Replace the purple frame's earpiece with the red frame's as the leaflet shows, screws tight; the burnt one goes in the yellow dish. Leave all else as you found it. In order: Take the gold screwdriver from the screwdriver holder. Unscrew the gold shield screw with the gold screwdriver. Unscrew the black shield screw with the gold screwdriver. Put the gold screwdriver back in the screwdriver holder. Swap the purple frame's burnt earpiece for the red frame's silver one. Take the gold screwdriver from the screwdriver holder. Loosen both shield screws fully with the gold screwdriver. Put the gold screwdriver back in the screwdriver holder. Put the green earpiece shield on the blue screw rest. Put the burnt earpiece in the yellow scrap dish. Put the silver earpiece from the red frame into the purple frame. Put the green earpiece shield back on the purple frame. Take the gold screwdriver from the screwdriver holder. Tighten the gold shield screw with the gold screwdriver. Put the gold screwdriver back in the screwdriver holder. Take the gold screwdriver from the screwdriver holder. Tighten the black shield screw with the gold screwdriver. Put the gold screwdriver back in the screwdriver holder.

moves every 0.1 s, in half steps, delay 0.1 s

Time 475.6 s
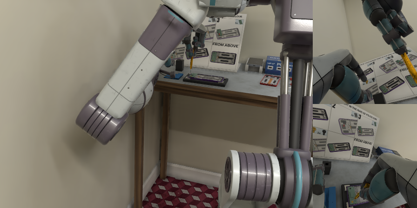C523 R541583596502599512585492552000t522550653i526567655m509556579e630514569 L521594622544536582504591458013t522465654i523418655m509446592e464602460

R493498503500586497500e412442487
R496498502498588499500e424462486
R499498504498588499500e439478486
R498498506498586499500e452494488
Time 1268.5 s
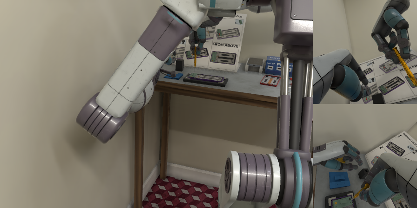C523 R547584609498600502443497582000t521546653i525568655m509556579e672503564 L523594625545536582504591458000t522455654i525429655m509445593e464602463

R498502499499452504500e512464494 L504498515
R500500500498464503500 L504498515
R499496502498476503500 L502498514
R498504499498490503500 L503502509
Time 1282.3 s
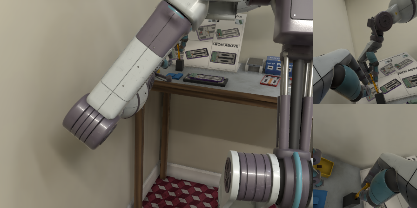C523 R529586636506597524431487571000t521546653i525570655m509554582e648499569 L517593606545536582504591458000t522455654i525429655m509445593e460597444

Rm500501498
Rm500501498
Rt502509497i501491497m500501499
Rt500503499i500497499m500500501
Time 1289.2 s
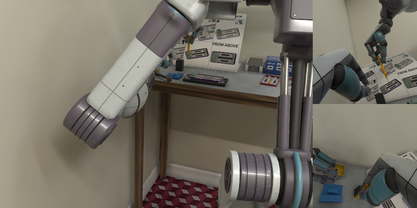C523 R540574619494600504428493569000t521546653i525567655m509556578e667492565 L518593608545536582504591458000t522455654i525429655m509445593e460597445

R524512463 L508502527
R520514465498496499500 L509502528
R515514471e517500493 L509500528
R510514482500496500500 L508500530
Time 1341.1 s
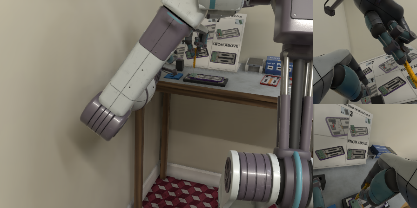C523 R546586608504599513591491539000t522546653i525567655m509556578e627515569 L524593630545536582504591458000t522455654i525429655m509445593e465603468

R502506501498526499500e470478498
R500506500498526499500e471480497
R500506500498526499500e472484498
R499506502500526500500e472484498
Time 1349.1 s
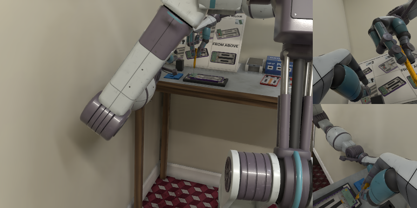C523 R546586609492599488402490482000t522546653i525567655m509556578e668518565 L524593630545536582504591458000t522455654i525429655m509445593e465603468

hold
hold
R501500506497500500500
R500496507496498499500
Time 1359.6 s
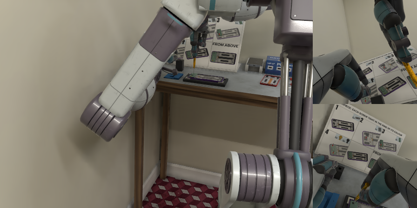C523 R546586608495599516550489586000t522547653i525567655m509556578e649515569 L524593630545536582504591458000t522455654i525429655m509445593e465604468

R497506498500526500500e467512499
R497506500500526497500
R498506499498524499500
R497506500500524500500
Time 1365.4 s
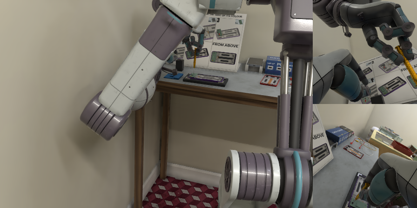C523 R545585608515599506592488463000t522546653i525567655m509556578e603501565 L524593630545536582504591458000t522455654i525429655m509445593e465603468

R499500502
R500504500
hold
hold
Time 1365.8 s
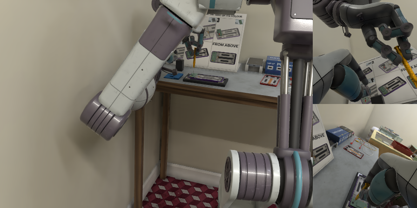C523 R545585608515599506592488463000t522546653i525567655m509556578e603501565 L524593630545536582504591458000t522455654i525429655m509445593e465603468

hold
hold
hold
R500502500
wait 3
R500502500
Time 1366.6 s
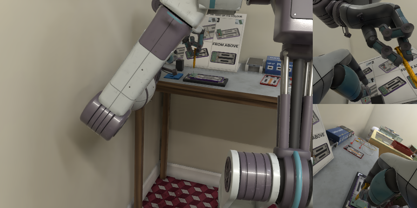C523 R545585608515599506592488463000t522546653i525567655m509556578e603501565 L524593630545536582504591458000t522455654i525429655m509445593e465603468

hold
R500504500
hold
R500506500
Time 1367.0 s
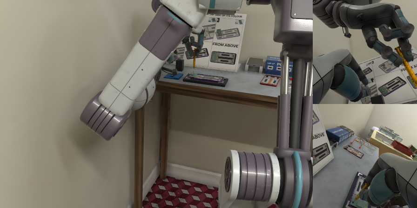C523 R545586608515599506592488463000t522546653i525567655m509556578e603502565 L524593630545536582504591458000t522455654i525429655m509445593e465603468

hold
hold
hold
R502506501500504500500
R502506501500508500500
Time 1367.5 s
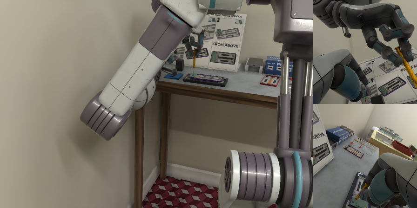C523 R545586608515599506592488463000t522546653i525567655m509556578e603502565 L524593630545536582504591458000t522455654i525429655m509445593e465603468

R500506503500512500500
R499506502500516500500e490502498
R500506500500518500500
R500506500500520500500e492502497
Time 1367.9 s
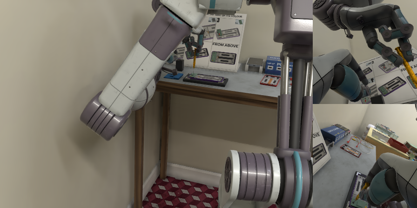C523 R545586608516599505589488455000t522546653i525567655m509556578e602502564 L524593630545536582504591458000t522455654i525429655m509445593e465603468

R502506501500520500500
R502506501500520500500e492502497
R502506501500522500500
R503504502500522500500
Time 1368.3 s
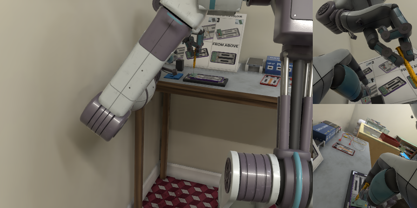C523 R545586608516599503581488443000t522546653i525567655m509556578e600502564 L524593630545536582504591458000t522455654i525429655m509445593e465603468

R503506502500520500500e498506499
R502506501500520500500
R500506500499522502500
R502506501499522502500
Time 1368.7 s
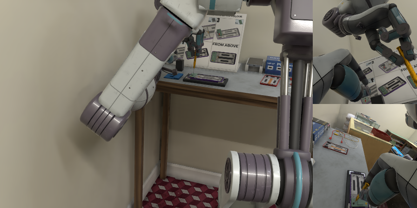C523 R545586608517599501570489430000t522546653i525567655m509556578e600504564 L524593630545536582504591458000t522455654i525429655m509445593e465604468

R502506501500520500500e498504499
R500506500500520500500
R500506500500522500500
R500506503500522500500
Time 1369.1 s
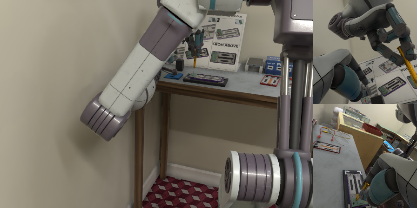C523 R545586608516599499560489421000t522546653i525567655m509556578e599505564 L524593630545536582504591458000t522455654i525429655m509445593e465604468

R500506503500520500500
R499506502497520500500
R499506502497522500500
R498506503498522499500
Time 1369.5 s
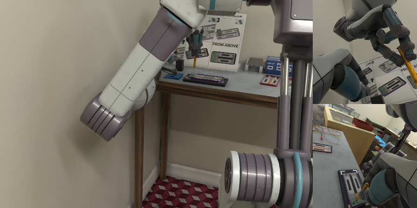C523 R545586608516599496547489413000t522546653i525567655m509556578e600507564 L524593630545536582504591458000t522455654i525429655m509445593e465604468

R500506503500520500500
R499506502500516500500
R500504503500514500500
R499504502500510500500
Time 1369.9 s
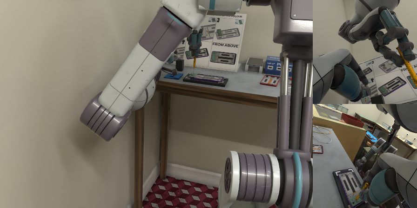C523 R545586608515599493534488407000t522546653i525567655m509556578e600509564 L524593630545536582504591458000t522455654i525429655m509445593e465604468

hold
hold
hold
R502506501500504500500
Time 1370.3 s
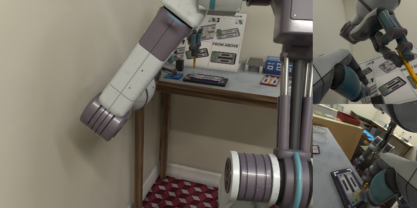C523 R545586608515599493530489405000t522546653i525567655m509556578e601509564 L524593630545536582504591458000t522455654i525429655m509445593e465604468

R503506502500508500500
R503504502500512500500e510516502
R503506502499516502500
R504506501497520500500e519522504
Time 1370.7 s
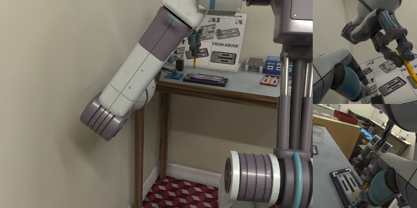C523 R545586608515599492526489404000t522546653i525567655m509556578e602511564 L524593630545536582504591458000t522455654i525429655m509445593e465603468

R504506501500522500500e524526504
R502506501500522500500e524528504
R502504501500522500500e522526503
R502506501500522500500
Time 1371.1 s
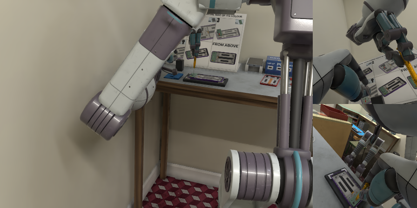C523 R545586609513599490511489401000t522546653i525567655m509556578e606515565 L524593630545536582504591458000t522455654i525429655m509445593e465603468

R502502504500520500500
R503502502499520502500
R500502500499522502500
R502502501500522500500
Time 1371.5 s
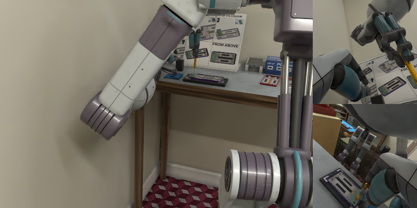C523 R545586609512599488496488401000t522546653i525567655m509556578e611517566 L524593630545536582504591458000t522455654i525429655m509445593e465603468

R502502501500522500500
R500502500499522502500
R502502501499520502500
R502502501500520500500
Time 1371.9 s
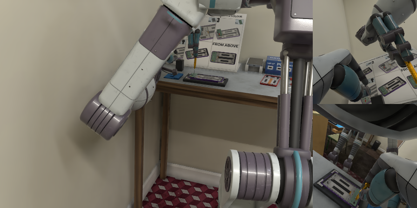C523 R545586609510599486479488403000t522546653i525567655m509556578e617518567 L524593630545536582504591458000t522455654i525429655m509445593e465603468

R500502500500522500500
R500502503499522502500
R500502503499522502500
R500502503500520500500
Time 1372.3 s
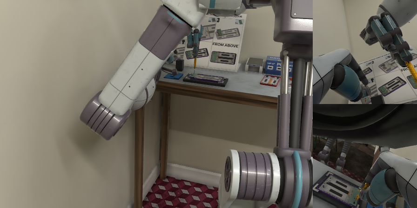C523 R545586609507598484463488408000t522546653i525567655m509556578e624519568 L524593630545536582504591458000t522455654i525429655m509445593e465603468

R502502501502516501500
R500502500500514503500t505518494
R502502501499510502500
hold
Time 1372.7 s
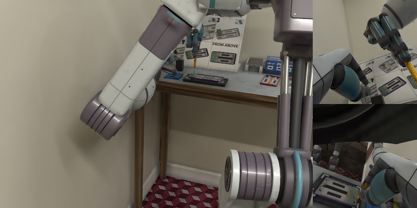C523 R545586609505599484453488412000t522546653i525567655m509556578e629520568 L524593630545536582504591458000t522455654i525429655m509445593e465603468

R499502502500502500500
hold
hold
hold
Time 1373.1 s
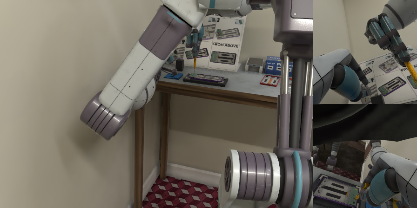C523 R545586609505598483451488414000t522546653i525567655m509556578e629520568 L524593630545536582504591458000t522455654i525429655m509445593e465603468

R502498501
R503494502500498503500
R502492501500490503500
R500492500499482502500
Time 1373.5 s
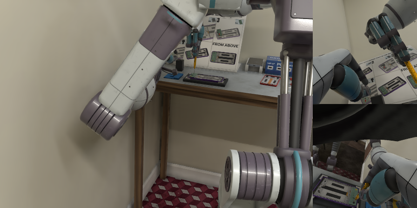C523 R545586609504599484452488413000t522546653i525567655m509556578e630520568 L524593630545536582504591458000t522455654i525429655m509445593e465603468

R496494499500470500500
R493498500500458500500
R494498498501446498500
R497500498501438498500
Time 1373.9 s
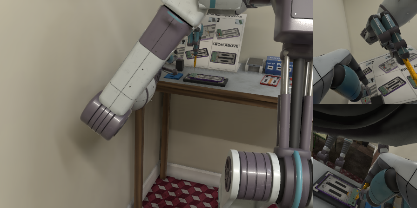C523 R545584609507599485476487404000t522546653i525567655m509556578e616518567 L524593630545536582504591458000t522455654i525429655m509445593e465603468

R496500495501436498500e419470487
R496500495501438496500e422446487
R500498497502436497500e434436486
R503498495503440500500
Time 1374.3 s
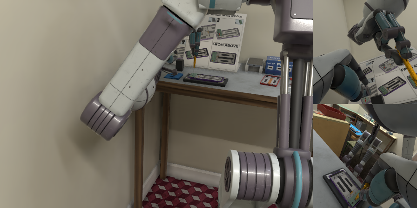C523 R545585609512599489516487402000t522546653i525567655m509556578e604512565 L524594630545536582504591458000t522455654i525429655m509445593e465603468

R503496495501464498500
R504500498501488498500
hold
R499500502
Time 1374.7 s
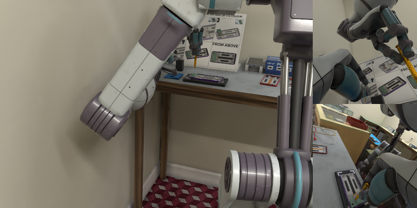C523 R546584608515599494542488410000t523546653i525567655m509556578e600506564 L524593630545536582504591458000t522455654i525429655m509445593e465603468

hold
R498500499
hold
hold
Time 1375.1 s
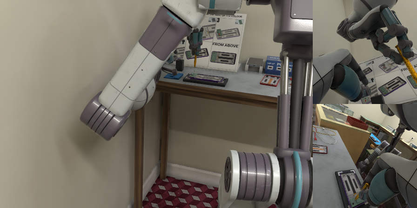C523 R545584608515599494542488410000t523546653i525567655m509556578e600506564 L524593630545536582504591458000t522455654i525429655m509445593e465603468

R503500500499496502500
R504500501499490504500
R504498501498482506500
R506498502498476506500e514496505
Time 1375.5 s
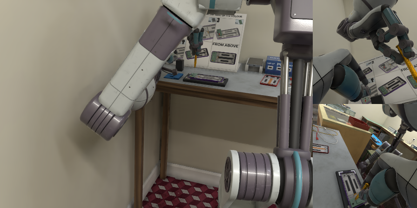C523 R546584608514599494545489412000t523546653i525567655m509556578e601505564 L524593630545536582504591458000t522455654i525429655m509445593e465603468

R503498502499468504500
R500498503500460503500t503518494
R497496500502452501500e498482499
R498500499500444500500e504488501
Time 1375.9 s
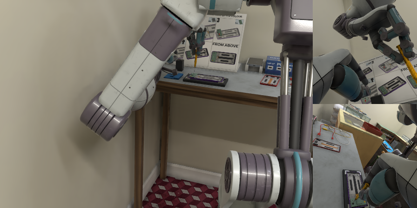C523 R546584609511599497565490425000t522546653i525567655m509556578e602503565 L524593630545536582504591458000t522455654i525429655m509445593e465603468

R500500500501440498500e514490505
R501502498501440498500e524498507
R500498500500440500500e533502508
R500498500500438500500e538506509
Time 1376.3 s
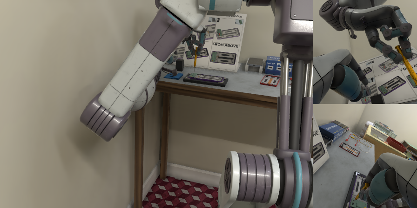C523 R546584609512599501591490459000t522546653i525567655m509556578e605502565 L524594630545536582504591458000t522455654i525429655m509445593e465604468

R500504497502438501500e544516511
R498502499502440501500e549520510
R500502497500440500500e552526509
R500504497500440500500e558534508
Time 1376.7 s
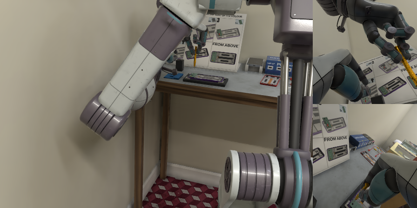C523 R546584609509599506599491504000t522546653i525567655m509556578e615504567 L524593630545536582504591458000t522455654i525429655m509445593e465603468

R501500498502440501500e563538507
R503500500502440501500e565530504
R503502500502440501500e567524503
R500500500502440501500e569526502
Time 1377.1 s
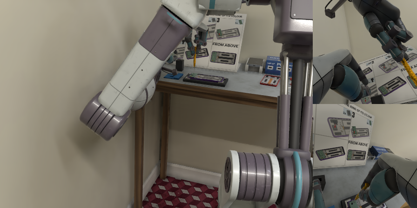C523 R546584609506599510587491548000t522546653i525567655m509556578e627511569 L524594630545536582504591458000t522455654i525429655m509445593e465603468

R500504497502440501500e573532500
R500502500500440503500e574516498
R503500500500438503500
R504504498500438503500
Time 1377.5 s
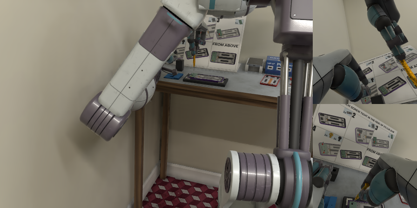C523 R545584609501599512558490581000t522546653i525567655m509556578e642515569 L524593630545536582504591458000t522455654i525429655m509445593e465603468

R504502498502440504500
R504502498501440506500
R504502498499438504500e585500484
R504502501499438504500e585514479
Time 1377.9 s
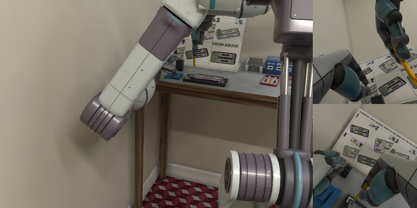C523 R546584609494599512516489598000t522546653i525567655m509556578e658510568 L524593630545536582504591458000t522455654i525429655m509445593e465603468

R506504502498440506500
R505502503498440506500
R505500503498438506500
R502500504498438506500
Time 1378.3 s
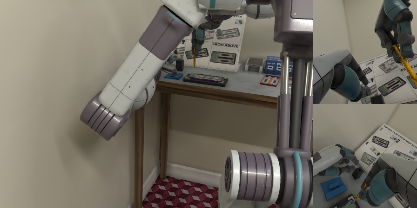C523 R546584609489599508471489595000t522546653i525567655m509556578e673510564 L524593630545536582504591458000t522455654i525429655m509445593e465603468

R502502504497444505500
R502502504495450504500
R502500504498458503500
R499498504498464503500
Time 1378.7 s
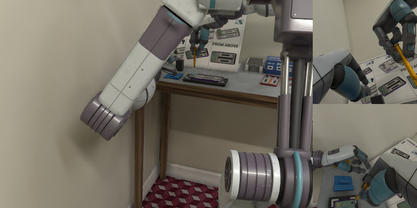C523 R546584609486599502434489575000t522546653i525567655m509556578e680503562 L524593630545536582504591458000t522455654i525429655m509445593e465603468

R500500503496472502500
R499500504496480502500e491470503
hold
R500502503499502502500
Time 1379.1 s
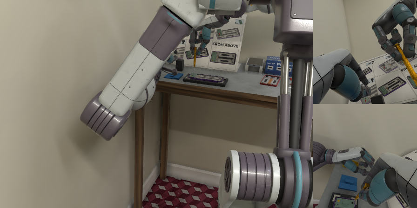C523 R546584609485599497419489558000t522546653i525567655m509556578e679496562 L524594630545536582504591458000t522455654i525429655m509445593e465604468

R502500501500508500500
R503504500500508500500
R500502500500506500500
hold
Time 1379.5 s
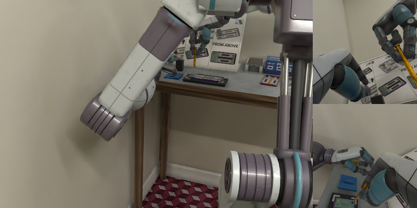C523 R546584609484599498421489561000t522546653i525567655m509556578e679497562 L524593630545536582504591458000t522455654i525429655m509445593e465604468

hold
hold
R501502498
R501504498
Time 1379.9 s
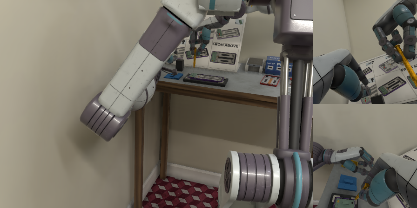C523 R546585609484599498422489562000t522546653i525567655m509556578e679498562 L524593630545536582504591458000t522455654i525429655m509445593e465604468

R500506500
R500504500
hold
hold
R500500500
